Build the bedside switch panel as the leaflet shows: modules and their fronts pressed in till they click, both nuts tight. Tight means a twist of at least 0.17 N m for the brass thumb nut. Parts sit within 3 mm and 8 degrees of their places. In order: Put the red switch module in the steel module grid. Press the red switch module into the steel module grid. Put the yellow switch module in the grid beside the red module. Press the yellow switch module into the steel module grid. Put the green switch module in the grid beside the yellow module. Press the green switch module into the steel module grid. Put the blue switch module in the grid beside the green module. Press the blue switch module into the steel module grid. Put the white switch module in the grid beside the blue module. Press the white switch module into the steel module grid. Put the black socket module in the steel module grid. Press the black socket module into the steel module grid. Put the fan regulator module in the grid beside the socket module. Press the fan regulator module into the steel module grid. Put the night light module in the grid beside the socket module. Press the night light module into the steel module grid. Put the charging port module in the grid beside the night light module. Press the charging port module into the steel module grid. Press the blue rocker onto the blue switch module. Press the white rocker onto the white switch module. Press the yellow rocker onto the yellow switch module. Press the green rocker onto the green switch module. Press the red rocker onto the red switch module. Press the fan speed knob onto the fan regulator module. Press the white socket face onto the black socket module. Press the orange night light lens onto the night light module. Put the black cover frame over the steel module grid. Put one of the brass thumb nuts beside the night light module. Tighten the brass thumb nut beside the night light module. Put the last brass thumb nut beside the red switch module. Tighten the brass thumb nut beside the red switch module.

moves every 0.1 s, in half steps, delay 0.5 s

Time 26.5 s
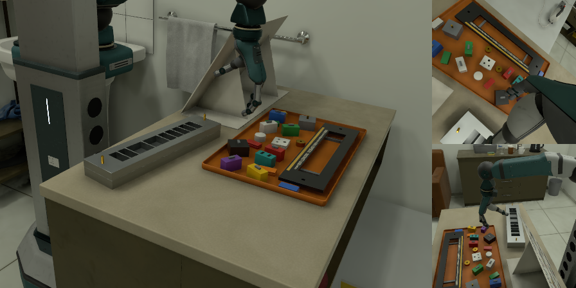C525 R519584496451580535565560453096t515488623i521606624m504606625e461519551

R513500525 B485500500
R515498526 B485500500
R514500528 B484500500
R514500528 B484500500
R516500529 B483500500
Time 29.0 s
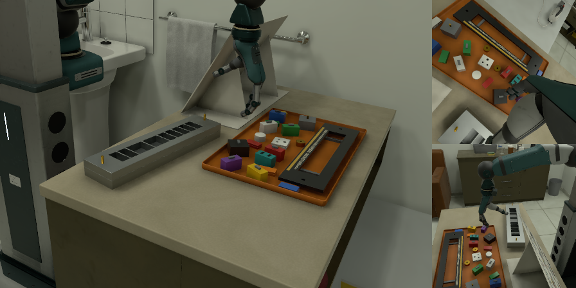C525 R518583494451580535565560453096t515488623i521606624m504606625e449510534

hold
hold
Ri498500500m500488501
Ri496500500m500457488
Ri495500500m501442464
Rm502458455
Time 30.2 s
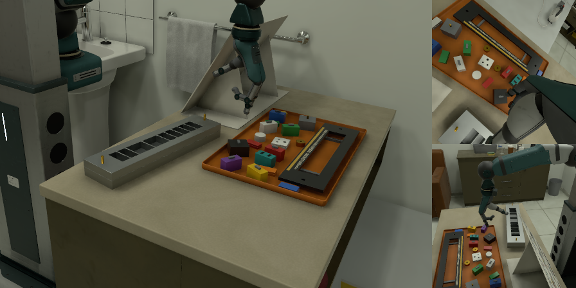C525 R518583494451580535565560453074t515488623i516605624m505548592e448510534

R508506497498500495500t500514501i500486501
R512510497495500491500t500512500i500494500
R518512494494500489500t500506500i500494500
R523518492491500485500t500505500i500495500
R529522488490500483500t500507500i500492500m500500499
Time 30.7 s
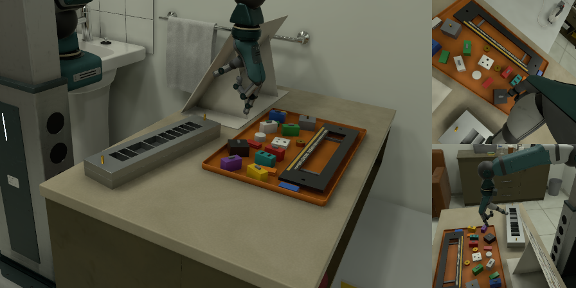C525 R518583494451580535565560453068t515490624i516602625m506543575e448510534

R530526487488502482500t500502500i500498500m500501500
R531528487487502479500m500501500
R534528486486500477500m500500501
R536528487486500477500
R537530485486500477500
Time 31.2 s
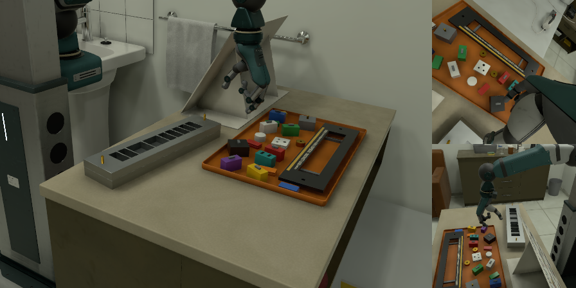C525 R522587493458585531570552450044t515507624i516587625m506543574e448509534

R539532486486500477500
R537530485486500477500m500500499
R534526486488500477500
R530524487489500480500
R524520489490500483500
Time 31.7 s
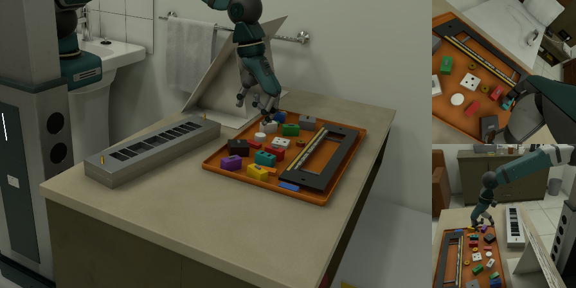C525 R532594489475595521577532445041t515509624i516585625m506544575e448509535

R521518492491500485500
R518512493494500489500
R511508494497500492500
R506504496498500495500
R501502498
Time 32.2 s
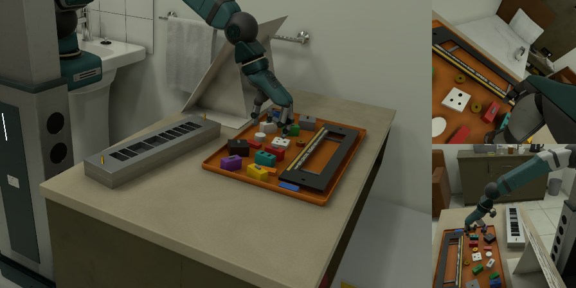C525 R542601485494599510581510443041t515508624i516585625m506544574e450511535

hold
R500502500500500500500
R500500500
R498502499
R498506499
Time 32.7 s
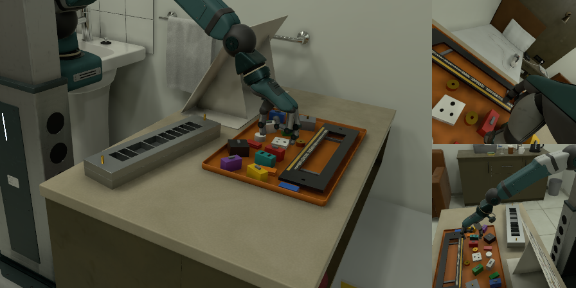C525 R547605483503600505582500442041t515508624i516585625m506544574e451513534

R498514499
R497522501
R496526500
R497526501
R498524499
